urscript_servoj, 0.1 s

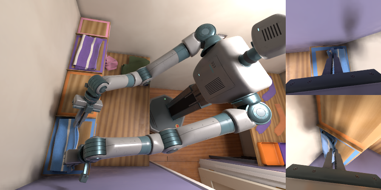R joints 54 -5 -9 74 22 -81 118, 883 -33 439, 62 42 -66, -78 33 -53, 10. L joints 71 -2 -21 45 7 -81 89, 949 138 440, 58 7 -81, 79 -32 53, 6. Torso joints 939. Base. Camera 724 138 1202, -28 -26 -92, -92 36 17
servoj([0.9495, -0.0813, -0.1547, 1.2863, 0.3800, -1.4215, 2.0590]) # right
rq_move(236) # right
servoj([1.2453, -0.0427, -0.3677, 0.7890, 0.1158, -1.4138, 1.5496]) # left
rq_move(243) # left
set_torso([0.939])
set_base([0.000, 0.000, 0.0000])

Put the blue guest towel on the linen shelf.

servoj([0.9358, -0.0912, -0.1421, 1.2872, 0.3927, -1.4724, 2.0878]) # right
rq_move(244) # right
servoj([1.2527, -0.0439, -0.3668, 0.7554, 0.1269, -1.4670, 1.5226]) # left
rq_move(247) # left
set_base([0.000, 0.000, 0.0001])
